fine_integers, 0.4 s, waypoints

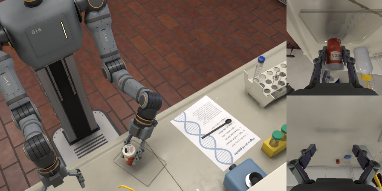R 642 -218 1016, 27 0 -96, 0 100 0, 106. L 605 39 950, 22 -60 -77, 94 34 0, 41. Camera 1173 -160 2029, -56 28 -78, 53 84 -8
64214,-21781,101629,2,28657,-52,10595,60480,3863,95038,14453,20677,-5208,4087

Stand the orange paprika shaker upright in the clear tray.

64231,-21781,101614,-3,28656,-69,10600,60472,3996,94713,14453,20679,-5205,3414
